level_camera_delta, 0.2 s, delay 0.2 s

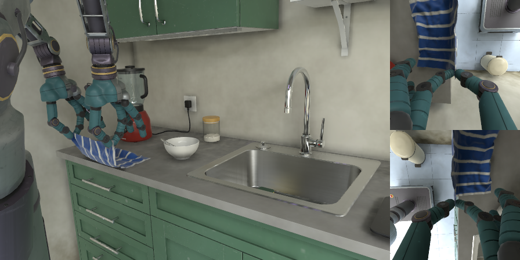R -323 292 1137, -5 98 16, 63 -10 77, 0, tips 0 -14 232, 37 125 232, 0 12 236, -37 124 232. L -529 293 1300, 16 99 -2, -63 9 -77, 0, tips 0 14 232, 37 -124 232, 0 -13 236, -37 -142 225. Camera 1332, -1 23 97, 100 4 0

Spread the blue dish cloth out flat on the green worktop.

R478503476498501501500t500525488i500500500m500462480r500501500 L479503477498500501500t500475488i500500500m500538480r500500500
